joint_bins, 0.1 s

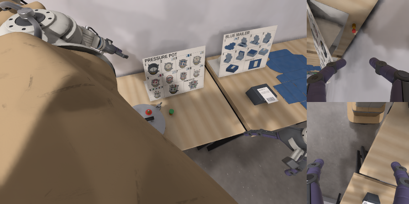R joints 93 5 -97 81 -84 4 76, 400 -93 368, 0 0 -100, 0 100 0, 126, tips 0 -74 146, 0 74 147. L joints 87 110 -132 91 -3 8 -8, 270 672 299, 66 8 -74, -13 99 -1, 44, tips 0 30 146, 0 -30 147. Torso joints 750. Base. Head 55 60. Camera 55 58 822, 28 41 -87, 82 -57 0

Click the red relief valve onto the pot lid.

128 128 128 129 128 128 129 255 128 128 128 128 128 128 128 128 128 128 128 128 128 89 128 128 128 128 128 128 128 137 125 128 128 128
